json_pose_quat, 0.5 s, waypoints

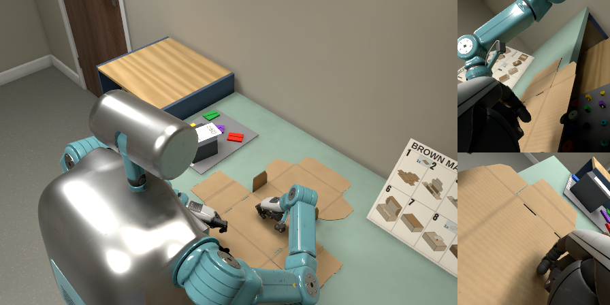R 478 -24 6, 0 -4 -100, 3 100 -4, 28, tips 16 17 106, 16 77 108, 6 44 74. L 304 56 35, 22 -31 -93, -53 76 -38, 28, tips 16 -17 106, 16 -76 108, 6 -44 75. Base. Camera -238 -596 1146, 50 54 -67, 73 -68 0
{"right": {"position": [0.478, -0.024, 0.006], "rotation": [0.000, -0.017, -1.000, 0.019], "gripper": 0.028, "thumb": [0.016, 0.017, 0.106], "index": [0.016, 0.077, 0.108], "middle": [0.006, 0.044, 0.074]}, "left": {"position": [0.304, 0.056, 0.035], "rotation": [0.058, -0.296, 0.936, -0.183], "gripper": 0.028, "thumb": [0.016, -0.017, 0.106], "index": [0.016, -0.076, 0.108], "middle": [0.006, -0.044, 0.075]}, "base": [0.000, 0.000, 0.000]}

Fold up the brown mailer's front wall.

{"right": {"position": [0.478, -0.024, -0.015], "rotation": [-0.001, -0.018, -1.000, 0.019], "thumb": [0.016, 0.016, 0.107], "middle": [0.006, 0.043, 0.073]}, "left": {"position": [0.301, 0.050, 0.013], "rotation": [0.062, -0.296, 0.933, -0.197], "gripper": 0.027, "thumb": [0.017, -0.017, 0.106]}}
